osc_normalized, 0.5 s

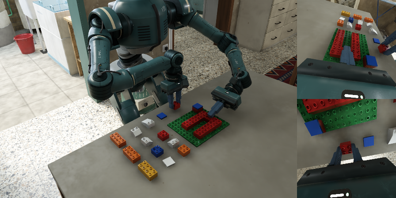R 361 -93 34, 7 0 -100, -2 -100 0, 30. L 516 -43 40, -1 -92 -40, -100 1 -1, 0. Base. Camera 952 -687 626, -66 50 -56, 63 78 -4

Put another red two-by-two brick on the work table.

[-0.008, 0.004, -0.080, -0.003, 0.000, 0.000, 1.00, 0.000, 0.000, 0.000, 0.000, 0.000, 0.000, 1.00, 0.000, 0.000, 0.000]
